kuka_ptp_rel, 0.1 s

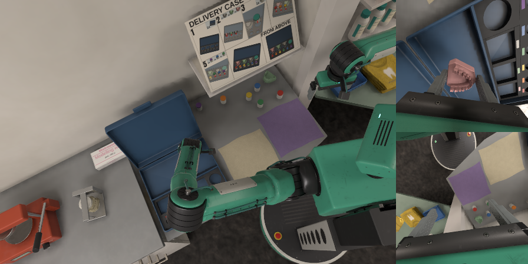R joints 109 8 -63 108 -61 110 -70, 344 46 420, 0 0 -100, 0 100 0, 110. L joints 20 127 -57 127 89 -44 92, 283 608 111, 5 18 -98, -96 27 0, 60. Torso joints 655. Base. Camera -110 453 1365, 39 7 -92, -15 -98 -14

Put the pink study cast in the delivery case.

L: PTP_REL {A1 0.85, A2 0.75, A3 -2.45, A4 -1.76, A5 2.39, A6 0.78, A7 -1.75}
L: GRIP(53.8)
